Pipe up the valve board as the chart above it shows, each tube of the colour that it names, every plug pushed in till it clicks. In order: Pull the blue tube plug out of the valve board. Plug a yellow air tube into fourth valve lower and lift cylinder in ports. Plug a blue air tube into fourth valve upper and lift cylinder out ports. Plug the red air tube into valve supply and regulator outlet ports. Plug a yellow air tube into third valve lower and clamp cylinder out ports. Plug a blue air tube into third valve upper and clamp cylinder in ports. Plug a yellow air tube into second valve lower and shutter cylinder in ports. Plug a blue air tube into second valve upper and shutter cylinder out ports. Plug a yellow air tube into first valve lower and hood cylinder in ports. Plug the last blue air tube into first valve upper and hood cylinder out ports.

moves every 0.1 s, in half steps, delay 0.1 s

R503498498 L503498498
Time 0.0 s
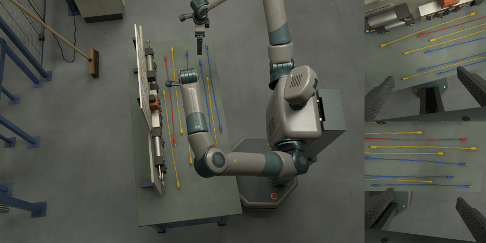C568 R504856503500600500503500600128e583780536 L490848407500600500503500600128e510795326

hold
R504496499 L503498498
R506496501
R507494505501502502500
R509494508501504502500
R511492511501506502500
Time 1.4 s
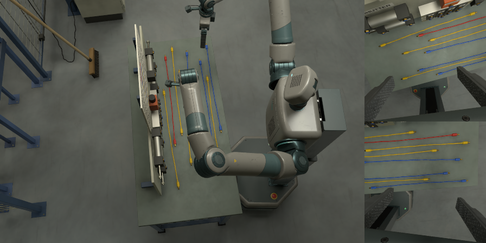C568 R511853511497600500513501599128e593783540 L490848407500600500503500600128e510795326

R535490531500512503500
R538492532498512504500e541518516
R538494532498514504500e544518517
R539496533498514504500e546522517
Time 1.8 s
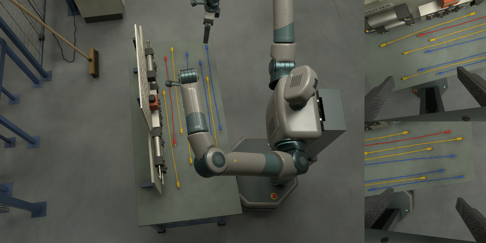C568 R516852517494600499520502598128e600786543 L490848408500600500503500600128e510795326

R540498532498514504500
R540500532497514502500
R541502529495514504500
R541504526495514504500
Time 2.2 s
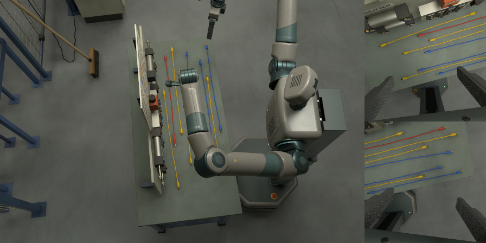C568 R522852523491600498528505596128e609791546 L490848407500600500503500600128e510795326

R540506525495514504500
R540510522495512504500
R538512519495512504500
R535516516494512502500e533552522
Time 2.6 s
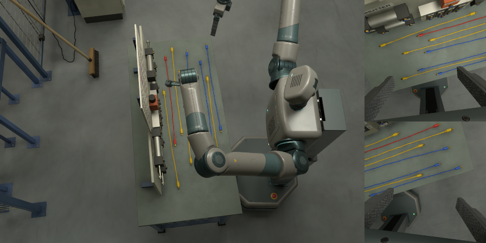C568 R528853527488599495535509593128e617798550 L490848408500600500503500600128e510795326

R534518514492510503500e529556523
R530520512492510503500e524562524
R526522507492508503500e520562522
R522522503494508502500e513564523
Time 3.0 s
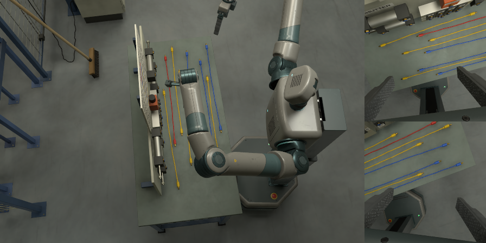C568 R534857530485598491541514590128e624810555 L490848408500600500503500600128e509795326

R520524500494506502500e507564522
R516524495494506502500e502566522
R513524490494504502500e499568521
R509522488495502504500e490568520
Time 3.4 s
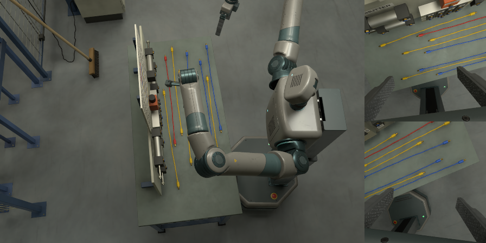C568 R536861530483598488544518588128e626818558 L490848407500600500503500600128e509795326

R503520485495502504500e485566520
R499520483e478566520
R497518480497500502500e471562518
R493516478498498504500e467560516
